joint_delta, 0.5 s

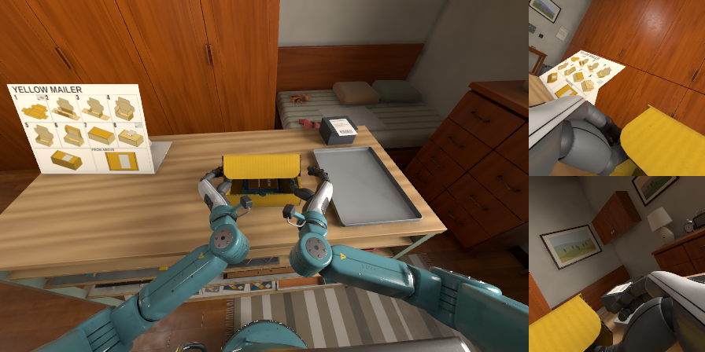R joints 31 30 -68 122 -53 -93 152, 498 -135 943, 92 31 -24, 36 -92 19, 47, tips 15 16 124, 21 78 125, 4 77 125. L joints 25 14 -56 109 -61 -79 146, 537 84 929, 92 -32 -24, -37 -91 -19, 0, tips 24 -44 122, 24 -58 127, 4 -54 123. Torso joints 278. Base. Head -4 48. Camera 158 -5 1331, 67 -5 -74, -7 -100 0

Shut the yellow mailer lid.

R537618561663694495370501t500501500i500500500m500500500 L500502500499505504500500t498474485i495528487m500504498 B500500500 E500500
